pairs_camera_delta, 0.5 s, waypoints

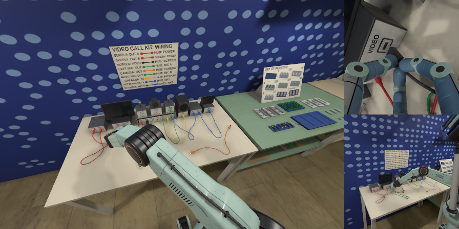R -353 118 870, -14 -7 99, 12 99 8, 4, tips 0 -16 148, 7 2 142, -7 1 141. Base. Head -14 44. Camera 731, 0 -72 -69

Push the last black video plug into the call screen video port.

position x=+1 y=-5 z=+5 rotation rx=+0.8 ry=-3.2 rz=+3.4 grip=-4 index index_x=-10 index_y=-2 index_z=-6 middle middle_x=+11 middle_y=-1 middle_z=-6 | base forward=+0 left=+0 turn_left=+0.0
